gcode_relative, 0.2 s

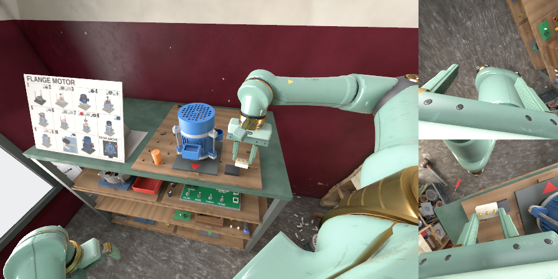R 356 -308 961, -9 11 -99, 77 63 0, 39. L 402 191 749, 0 0 -100, 0 -100 0, 110. Base. Head -34 43. Camera 158 -47 1324, 61 -41 -68, -56 -83 0

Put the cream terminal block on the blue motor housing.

T1 G91 G1 X11.5 Y17.8 Z16.4 A-0.1 B0.1 C22.8 S27.7
